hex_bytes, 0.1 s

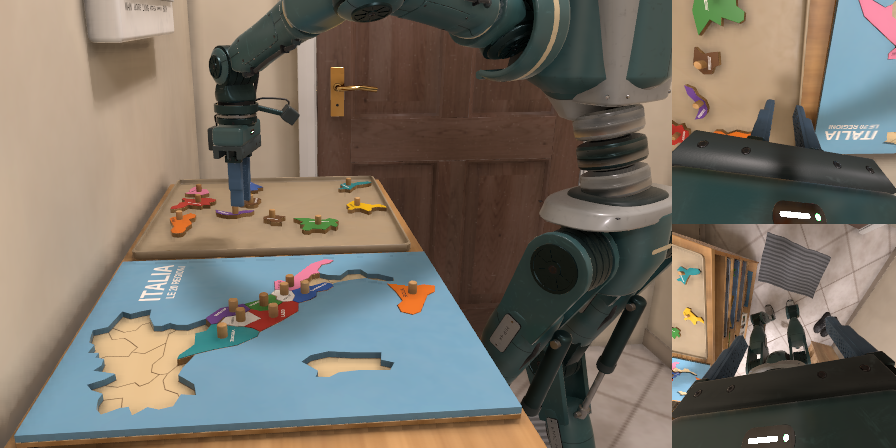R 370 44 1424, 0 100 0, 81 0 59, 110. L -157 280 974, 0 100 -1, -15 -1 -99, 27. Base. Camera 375, 0 32 95, 100 0 0

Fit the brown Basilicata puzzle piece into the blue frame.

8008008008008008000007CF76180B81C7FF8CAC0B800800800
